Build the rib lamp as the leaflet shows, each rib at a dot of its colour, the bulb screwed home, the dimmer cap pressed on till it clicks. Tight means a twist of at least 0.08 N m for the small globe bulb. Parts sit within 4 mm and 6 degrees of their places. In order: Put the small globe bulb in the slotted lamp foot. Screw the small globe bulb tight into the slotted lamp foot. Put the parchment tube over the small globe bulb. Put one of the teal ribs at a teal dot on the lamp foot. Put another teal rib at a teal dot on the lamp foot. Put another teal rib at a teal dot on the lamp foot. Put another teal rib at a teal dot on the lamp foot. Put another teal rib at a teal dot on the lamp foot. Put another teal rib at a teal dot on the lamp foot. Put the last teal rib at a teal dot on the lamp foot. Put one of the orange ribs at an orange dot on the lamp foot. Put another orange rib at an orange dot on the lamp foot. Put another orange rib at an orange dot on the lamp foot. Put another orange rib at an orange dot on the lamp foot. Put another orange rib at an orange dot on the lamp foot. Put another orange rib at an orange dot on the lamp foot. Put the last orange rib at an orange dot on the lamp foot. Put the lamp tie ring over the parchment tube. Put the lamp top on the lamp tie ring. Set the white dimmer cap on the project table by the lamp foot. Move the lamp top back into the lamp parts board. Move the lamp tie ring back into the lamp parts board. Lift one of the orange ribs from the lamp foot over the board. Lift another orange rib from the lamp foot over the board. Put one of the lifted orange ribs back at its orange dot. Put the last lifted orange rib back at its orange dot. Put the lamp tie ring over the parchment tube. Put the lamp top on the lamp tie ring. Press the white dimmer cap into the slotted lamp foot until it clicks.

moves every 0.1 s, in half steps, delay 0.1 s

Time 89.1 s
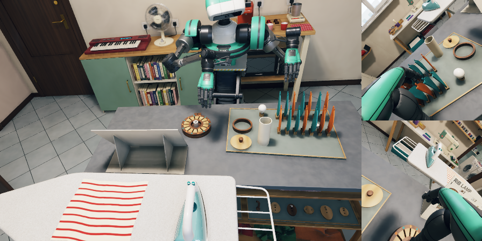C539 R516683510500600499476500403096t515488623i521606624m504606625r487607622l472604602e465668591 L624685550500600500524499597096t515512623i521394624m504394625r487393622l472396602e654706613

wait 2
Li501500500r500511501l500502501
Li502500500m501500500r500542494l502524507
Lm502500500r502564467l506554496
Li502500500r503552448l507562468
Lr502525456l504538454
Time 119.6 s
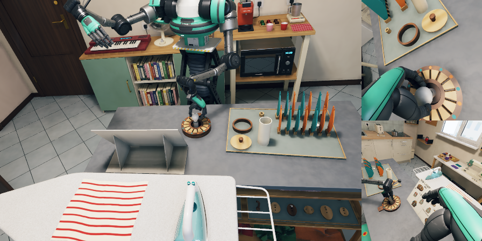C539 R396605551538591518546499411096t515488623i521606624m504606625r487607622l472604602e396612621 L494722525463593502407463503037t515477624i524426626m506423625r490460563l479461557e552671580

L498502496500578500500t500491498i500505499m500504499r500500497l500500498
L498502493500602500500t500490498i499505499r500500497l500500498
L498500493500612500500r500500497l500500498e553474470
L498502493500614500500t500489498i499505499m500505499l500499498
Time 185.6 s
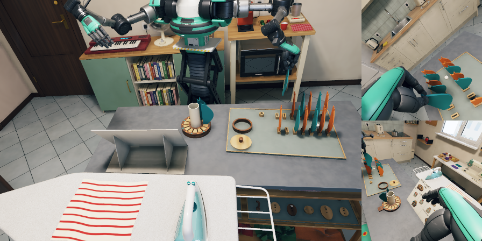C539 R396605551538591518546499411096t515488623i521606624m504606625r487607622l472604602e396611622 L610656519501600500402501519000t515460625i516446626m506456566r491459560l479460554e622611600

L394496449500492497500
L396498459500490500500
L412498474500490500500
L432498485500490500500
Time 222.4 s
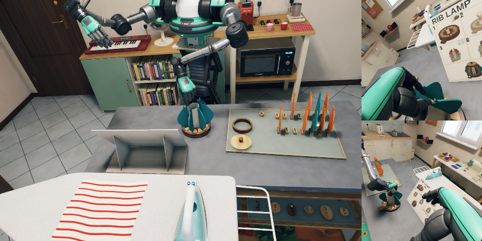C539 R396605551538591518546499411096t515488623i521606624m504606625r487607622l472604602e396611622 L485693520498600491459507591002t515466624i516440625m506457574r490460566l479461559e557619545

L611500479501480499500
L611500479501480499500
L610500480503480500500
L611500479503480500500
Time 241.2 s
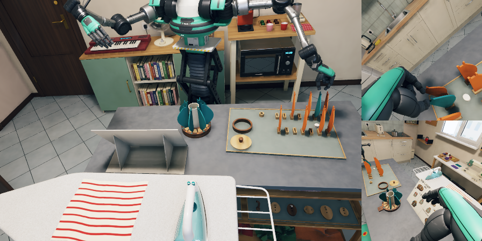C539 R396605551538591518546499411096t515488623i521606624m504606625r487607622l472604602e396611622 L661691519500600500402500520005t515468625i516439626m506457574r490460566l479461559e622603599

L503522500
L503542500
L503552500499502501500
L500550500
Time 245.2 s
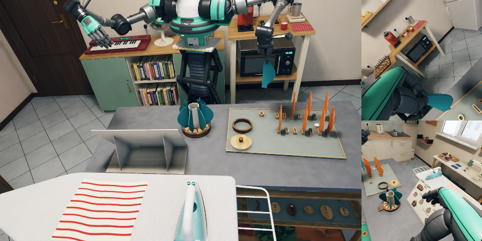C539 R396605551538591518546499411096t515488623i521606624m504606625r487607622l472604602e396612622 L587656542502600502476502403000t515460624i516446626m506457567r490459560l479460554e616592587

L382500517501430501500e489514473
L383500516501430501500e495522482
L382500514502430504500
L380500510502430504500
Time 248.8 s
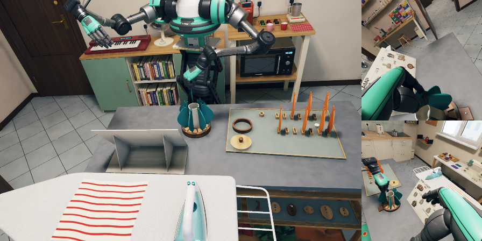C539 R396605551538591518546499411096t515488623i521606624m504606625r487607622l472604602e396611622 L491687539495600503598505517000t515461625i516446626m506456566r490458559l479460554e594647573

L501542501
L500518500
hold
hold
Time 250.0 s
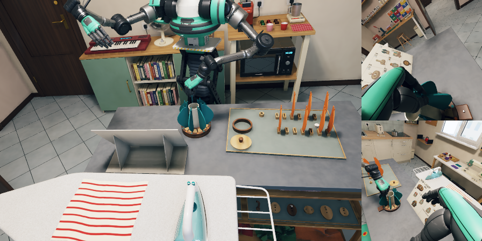C539 R396605551538591518546499411096t515488623i521606624m504606625r487607622l472604602e396611622 L492695539495600503598505517000t515461625i516446626m506456566r490458559l479460554e594649574

L503512500
L501516499
L500516500
hold
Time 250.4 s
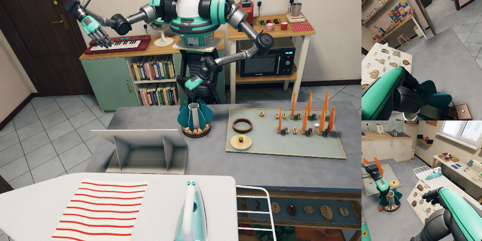C539 R396605551538591518546499411096t515488623i521606624m504606625r487607622l472604602e396611622 L492698539494600503598505517000t515461625i516446626m506456566r490458559l479460554e594649575

hold
hold
L500510500
L500520500501500499500t500495498i501505498
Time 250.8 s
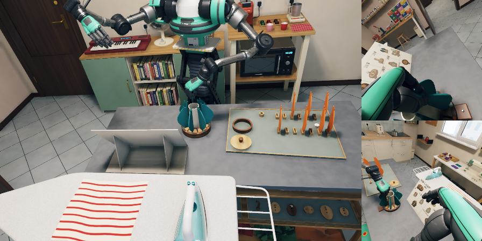C539 R396605551538591518546499411096t515488623i521606624m504606625r487607622l472604602e396611622 L492699539494600503598505517000t515461625i516446626m506456566r490458559l479460554e594650575

L500518500t500498499i500502499
Lt500501500i500499500
Lt500501500i500499500
Lt501502500i500498500
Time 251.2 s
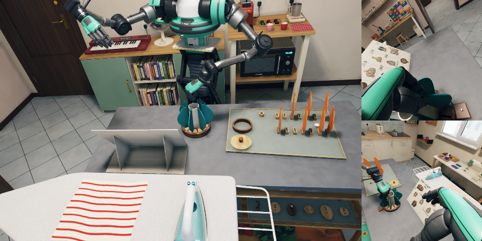C539 R396605551538591518546499411096t515488623i521606624m504606625r487607622l472604602e396611622 L492701539495600504598504517000t515462625i516445626m506456567r490458559l479460554e594651575

Lt501503500i500497500
Lt500505500i499495500m500500501r500500501l500500501
Lt499503500i499496500m500500502r500500502l500500502
Lr500500503
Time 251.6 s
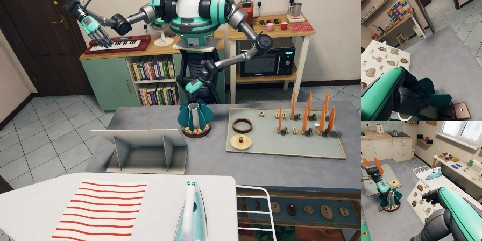C539 R396605551538591518546499411096t515488623i521606624m504606625r487607622l472604602e396611622 L492701539495600504598504517003t515466625i516441626m506456568r490458560l478460554e594651575

Li500499500m500500502r500499503
Li500500499m500500502r500500502l500500502
Lm500500502r500500502
Lm500500502r500500502
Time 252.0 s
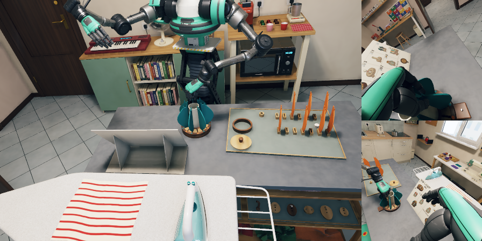C539 R396605551538591518546499411096t515488623i521606624m504606625r487607622l472604602e396611622 L492701539495600504598504517003t515466625i516441625m506455570r490458563l478460557e594651575

Li500500501m500500502r500500502l500500502
Lm500500502r500501501
L500494500m500500502r500501501
L500470500l501501501
L500440500m500501501r500501501
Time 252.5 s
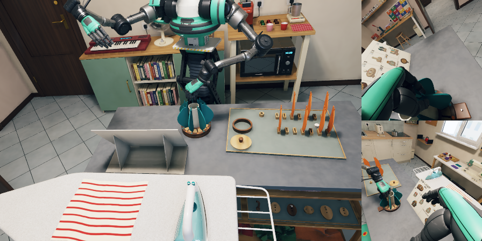C539 R396605551538591518546499411096t515488623i521606624m504606625r487607622l472604602e396611622 L492699539495600504598505517003t515466625i516441626m506456573r490459565l478460559e594650575

L500412500m500501501
L501396501
L501388499
L501388499
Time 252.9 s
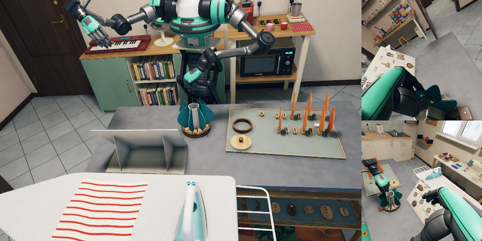C539 R396605551538591518546499411096t515488623i521606624m504606625r487607622l472604602e396611622 L492682539494600504598505517003t515466625i516441626m507457574r490460566l479461559e595646572

L500400500
L500418500e476506485
L500452500e477520495
hold
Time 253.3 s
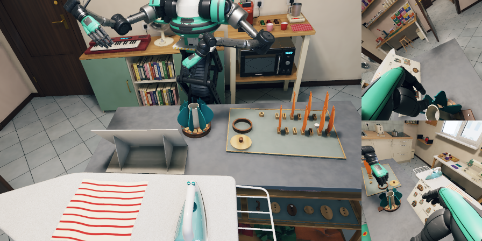C539 R396605551538591518546499411096t515488623i521606624m504606625r487607622l472604602e396611622 L492662539494600504598505517003t515466625i516441626m507457574r490460566l479461559e592644568

hold
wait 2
L499498501500502500500
L494496503500504503500
L492494506502506510500e506496503
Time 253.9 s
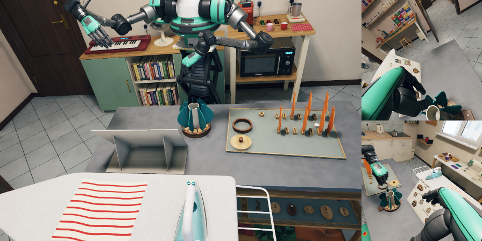C539 R396605551538591518546499411096t515488623i521606624m504606625r487607622l472604602e396611622 L492662539494600504599505516003t515466625i516441626m507457574r490460566l479461559e591645568

L489492509503508517500e514490505
L485486510505510521500e517486505
L480480512505510527500e517486505
L479472510505510530500e521484507
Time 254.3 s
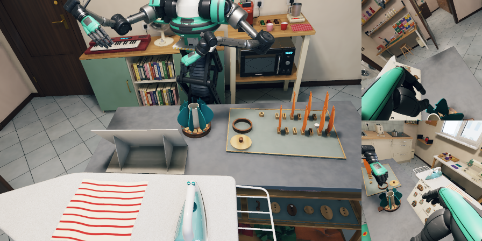C539 R396605551538591518546499411096t515488623i521606624m504606625r487607622l472604602e396611622 L488660541483598507598517510003t515466625i516441626m507457574r490460566l479461559e594642569

L479466508505508535500e523482508
L477458501505504541500e527478509
L479452491507498545500e529474511
L484444476507490548500e529472511
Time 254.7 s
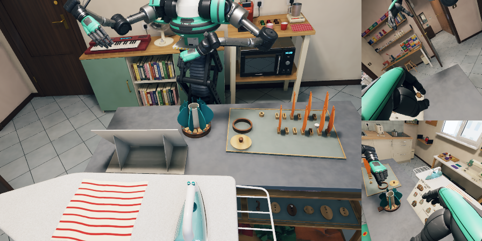C539 R396605551538591518546499411096t515488623i521606624m504606625r487607622l472604602e396611622 L483653542462592510592538506003t515466625i516441626m507457574r490460566l479461559e598639570

L489438459504480548500e530468512
L498440441503470547500e530464512
L511442419503460544500e529462513
L527452399502448538500e530458515
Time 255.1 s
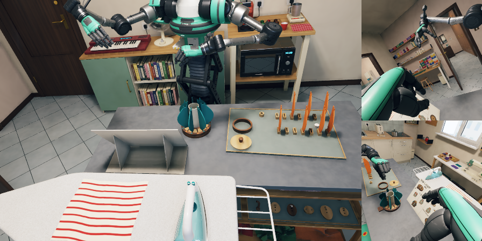C539 R396605551538591518546499411096t515488623i521606624m504606625r487607622l472604602e396611622 L480639532430572503571568520003t515466625i516441626m507457574r490460566l479461559e605630573

L545466380505438530500e524458512
L567484368505428518500e524454512
L590504362507420507500e522454512
L615528364511416494500
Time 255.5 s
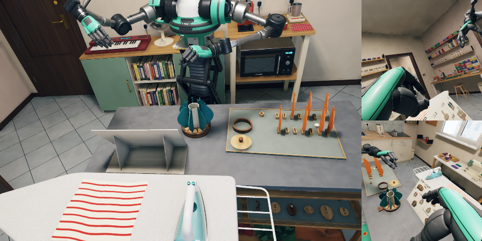C539 R396605551538591518546499411096t515488623i521606624m504606625r487607622l472604602e396612622 L491632506424558471542578547003t515466625i516441626m507457574r490460566l479461559e610621575

L640544371518412487500
L667558383528408485500
L684564402539408488500
L695564426545408496500
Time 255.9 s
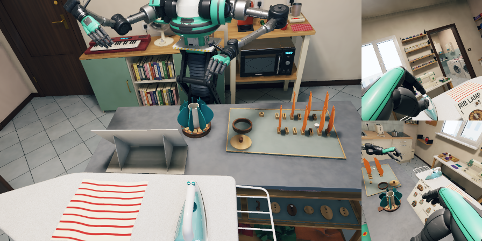C539 R396605551538591518546499411096t515488623i521606624m504606625r487607622l472604602e396611622 L523642480456570444508566575003t514466625i516441626m507457574r490460566l479461559e613611577

L694562453548408504500
L689556478548410507500
L676548504545414507500
L659540527543418507500
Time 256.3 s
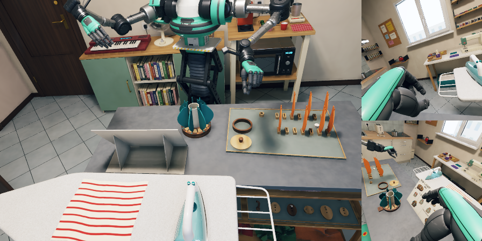C539 R396605551538591518546499411096t515488623i521606624m504606625r487607622l472604602e396611622 L558653472483585450461541583003t514466625i516441626m507457574r490460566l479461559e613605578

L640534545541424506500
L619524555538432506500
L598516560535440503500
L579510559533446503500
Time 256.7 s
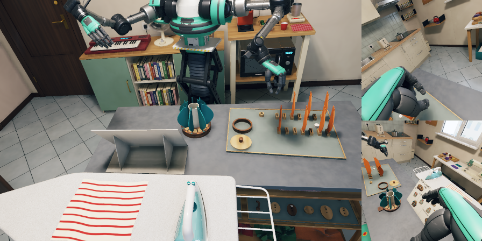C539 R396605551538591518546499411096t515488623i521606624m504606625r487607622l472604602e396611622 L590661483500597475418514555003t514466625i516441626m507457574r490460566l479461559e614598580

L562506556528454505500
L548502551524462504500
L535498544520470502500e499486501
L523496533514478502500e499488501
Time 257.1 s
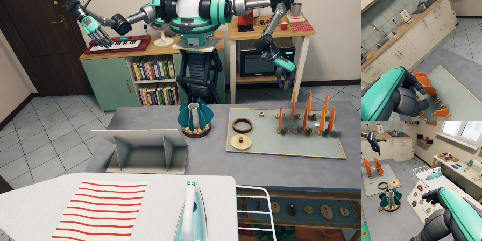C539 R396605551538591518546499411096t515488623i521606624m504606625r487607622l472604602e396611622 L602663495501600494405503530003t514466625i516441626m507457574r490460566l479461559e614595581

L515496522510484501500e497494497
L506500511e500502500
L502500504503498500500e500500500
hold
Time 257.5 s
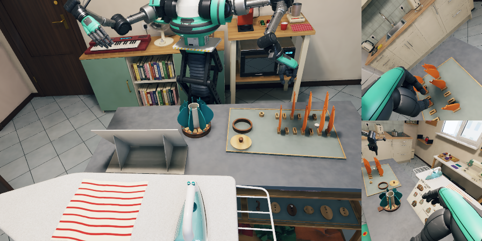C539 R396605551538591518546499411096t515488623i521606624m504606625r487607622l472604602e396612622 L605662499500600499402500521003t514466625i516441626m507457574r490460566l479461559e614595581

hold
hold
L500530500
L500566500
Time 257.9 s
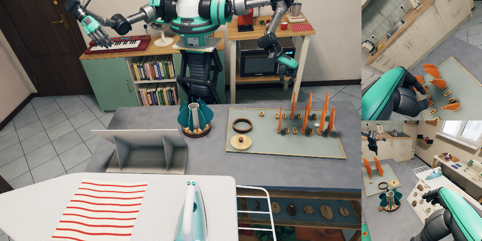C539 R396605551538591518546499411096t515488623i521606624m504606625r487607622l472604602e396611622 L605664499500600500402500521003t514466625i516441626m507457574r490460566l479461559e614595581

L500598500
L500608500t501501500i500498500
L499604499
L500584500
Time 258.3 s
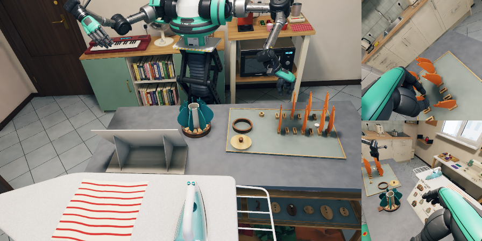C539 R396605551538591518546499411096t515488623i521606624m504606625r487607622l472604602e396611622 L605683499500600500402500521003t515467625i516440626m507457574r490460566l479461559e613605579

L499548501
hold
hold
L500498500
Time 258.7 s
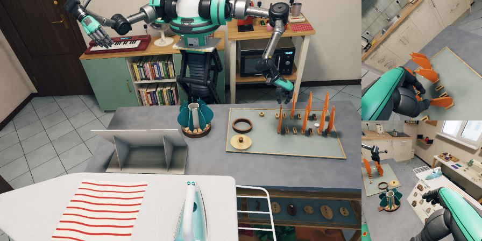C539 R396605551538591518546499411096t515488623i521606624m504606625r487607622l472604602e396611622 L605691499500600500402500521004t515467625i516439626m507457574r490460566l479461559e613613578

L500502500
L500520497
L500540497500498500500
L499552499
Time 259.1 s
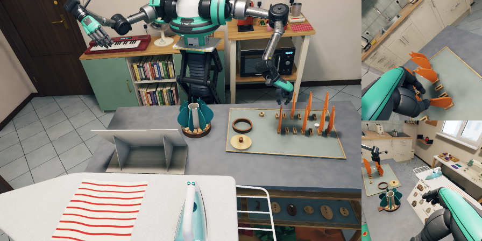C539 R396605551538591518546499411096t515488623i521606624m504606625r487607622l472604602e396611622 L605694499500600500402500520004t515467625i516439626m507457574r490460566l479461559e613614577

L500550500
L500532500499500501500
hold
L500500500
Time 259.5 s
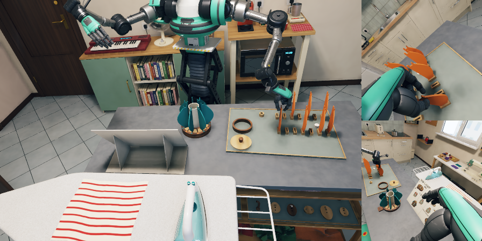C539 R396605551538591518546499411096t515488623i521606624m504606625r487607622l472604602e396611622 L605703499499600500402499520004t515467625i516439626m507457574r490460566l479461559e611622577

Lt500496500i500504500
Lt500493500i501507500
hold
Lt500494499i501507499
Lt500497499i500504499
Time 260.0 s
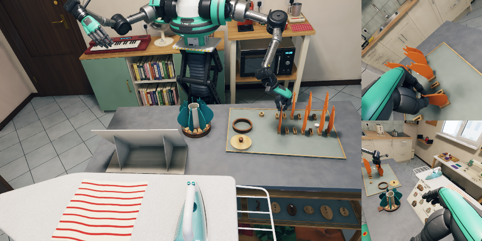C539 R396605551538591518546499411096t515488623i521606624m504606625r487607622l472604602e396611622 L605702499500600500402500520000t515462625i517445626m506457574r490460566l479461559e611622577

Lt500494497i501507497m500500498r500500498l500500499
Lm500500497r500500497l500500497
Lt500492498i501507498m500500497
Lm500500497r500500497l501500497
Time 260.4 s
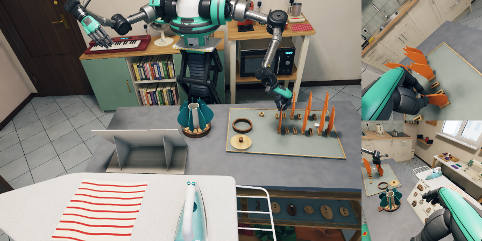C539 R396605551538591518546499411096t515488623i521606624m504606625r487607622l472604602e396611622 L605702499500600500402500520000t515461624i517446626m507456571r490460563l479461557e611622577

L500496500m500500497r500500497l501499498
L503476500
L507448498t501494498m500500497r500499498l500499498
L506420500
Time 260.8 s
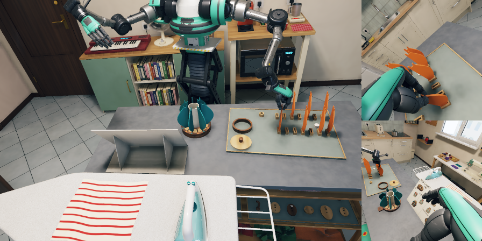C539 R396605551538591518546499411096t515488623i521606624m504606625r487607622l472604602e396611622 L605698499500600500402500520000t515461625i516446626m507456568r490460561l479460555e612618577

L504402501
L503390503
L501384501
L499380501503504500500
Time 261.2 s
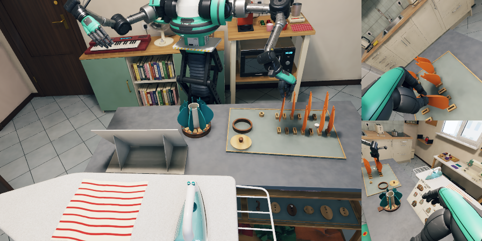C539 R396605551538591518546499411096t515488623i521606624m504606625r487607622l472604602e396611622 L606676499500600499402500520000t515461625i516446626m507456567r490459560l479460554e613601579

L493386502503512500500
L482412508500532500500
L468444514500552500500
L459472519501562501500
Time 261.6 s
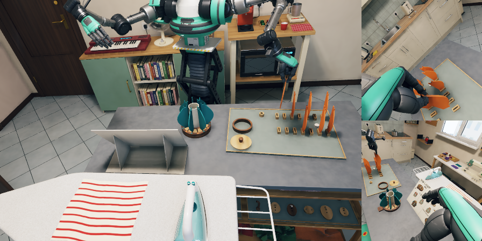C539 R396605551538591518546499411096t515488623i521606624m504606625r487607622l472604602e396611622 L603659499500600499406500535000t515461625i516446626m507456567r490459560l479460554e613589583

L458490518501566501500
L458498518500568500500
L458500518499568501500
L455500518499568501500
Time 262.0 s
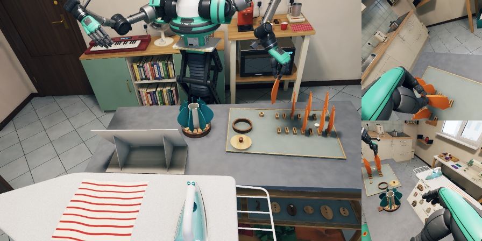C539 R396605551538591518546499411096t515488623i521606624m504606625r487607622l472604602e396611622 L593657503501600500437501578000t515461625i516446626m507456567r490459560l479460554e614576594

L452498518499568501500
L451498520499568501500
L450498521499566501500
L445498523499566501500
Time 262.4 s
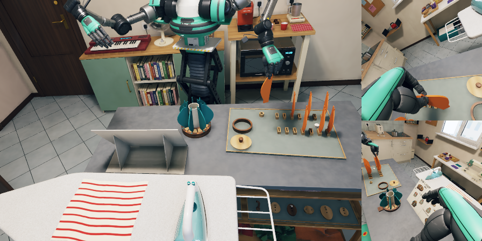C539 R396605551538591518546499411096t515488623i521606624m504606625r487607622l472604602e396611622 L583656507501600499481501598000t515461625i516446626m507456567r490459560l479460554e614573601

L441498521499568501500
L437498523499568501500
L436498524499568501500
L431498526500568503500
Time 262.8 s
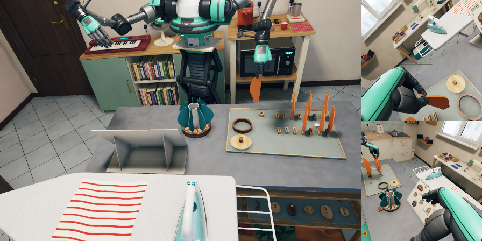C539 R396605551538591518546499411096t515488623i521606624m504606625r487607622l472604602e396611622 L570656512500600498529502596000t515461625i516446626m507456567r490459560l479460554e614572603

L427498527500568503500
L423498529500568503500
L422498530499568501500
L422498530500568500500
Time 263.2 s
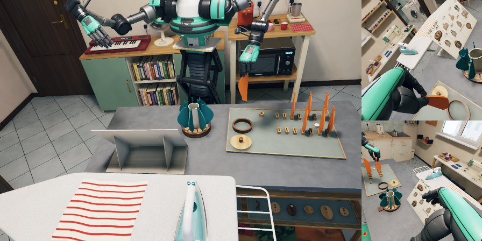C539 R396605551538591518546499411096t515488623i521606624m504606625r487607622l472604602e396611622 L555656517499600497569503572000t515461625i516446626m507456567r490459560l479460554e618583601

L423498529501568501500
L423498529501570501500
L423498529500570503500
L419498530500568503500
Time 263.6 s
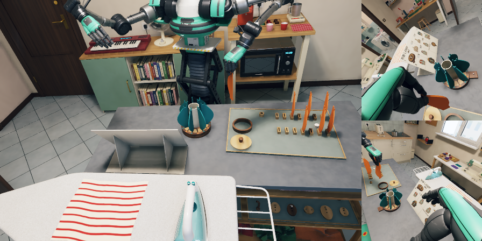C539 R396605551538591518546499411096t515488623i521606624m504606625r487607622l472604602e396611622 L539656523497600499595503531000t515461625i516446626m507456567r490459560l479460554e619595591

L413498533500566503500
L403498538499562501500
L395498541500556500500
L391498542501546501500
